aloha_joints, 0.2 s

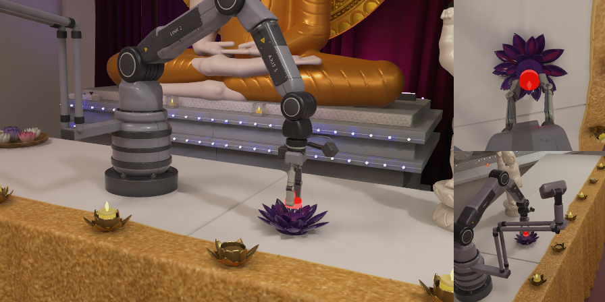R joints 12 59 90 0 31 -12, 483 -100 77, 0 0 -100, 0 -100 0, 35. Camera 824 -1109 396, -44 87 -21, 89 45 3
[0.204, 1.025, 1.574, 0.000, 0.543, -0.206, 0.38]

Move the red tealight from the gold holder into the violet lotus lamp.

[0.205, 1.029, 1.573, 0.000, 0.540, -0.206, 0.32]
